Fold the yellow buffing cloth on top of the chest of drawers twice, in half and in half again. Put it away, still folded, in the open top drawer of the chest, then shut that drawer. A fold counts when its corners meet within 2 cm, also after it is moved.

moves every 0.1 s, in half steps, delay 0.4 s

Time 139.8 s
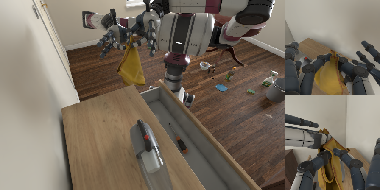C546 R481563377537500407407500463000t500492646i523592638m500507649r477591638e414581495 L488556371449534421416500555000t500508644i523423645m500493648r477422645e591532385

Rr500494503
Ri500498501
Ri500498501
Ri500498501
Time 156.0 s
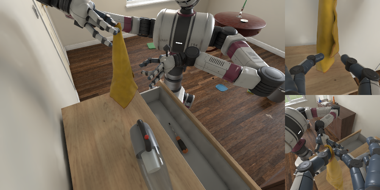C546 R472547380588547495494500400000t500493645i523578645m500507649r477577645e424561451 L497599391404518480479500598035t500527645i523397629m500474647r477398629e621595361

L472498509
L476500509
L476502509
L478502511e474506509
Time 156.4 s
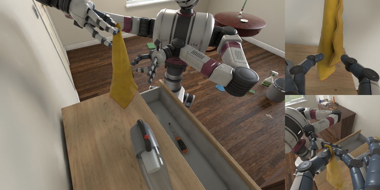C546 R472547380588547495494500400000t500493645i523578645m500507649r477577645e424561451 L490596392413517454454499589035t500527645i523397629m500474647r477398629e596595362

L480504511e478508507
L482504509e480506507
L484504507
L490502508
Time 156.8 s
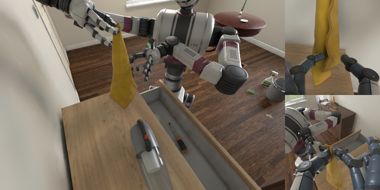C546 R472547380588547495494500400000t500493645i523578645m500507649r477577645e424561451 L484596394414517452451499587035t500527645i523397629m500474647r477398629e588594364

hold
hold
hold
hold
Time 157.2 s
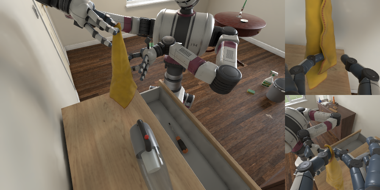C546 R472547380588547495494500400000t500493645i523578645m500507649r477577645e424561451 L480597396414517452451500587035t500527645i523397629m500474647r477398629e583596366

hold
hold
hold
hold
